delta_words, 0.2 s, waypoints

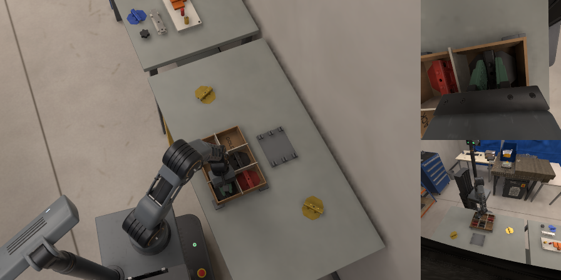R 90 1580 450, 23 82 -52, -92 0 -39, 20. Base. Camera 1613, 2 92 39, 100 -2 0

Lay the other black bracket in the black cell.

R down 5 away 1 tipaway 0 close 20 B500500500
